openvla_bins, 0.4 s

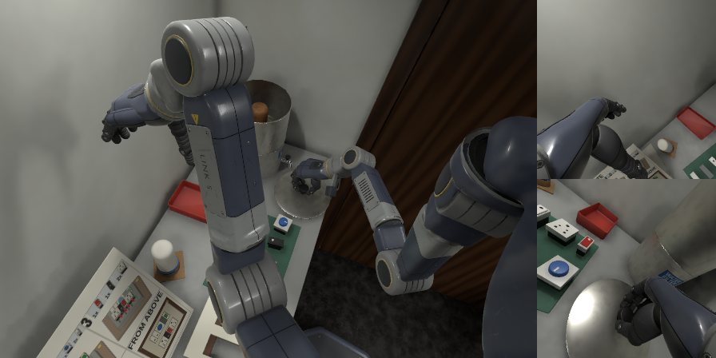R 110 32 1070, -10 57 82, -88 -43 20, 21, tips 16 27 124, 21 62 125, 3 65 125, -12 58 122, -28 60 109. L -169 -56 520, -9 58 81, 88 43 -21, 96, tips 15 12 123, 21 -106 124, 4 -106 125, -13 -107 122, -28 -104 102. Base. Camera 1638, 9 -58 -81

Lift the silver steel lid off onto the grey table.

128 128 128 128 128 128 80 127 109 132 129 140 131 127 139 131 128 132 128 128 132 128 128 128 128 128 128 128 255 128 128 128 128 128 128 128 128 128 128 128 128 128 128 128 128 128 128
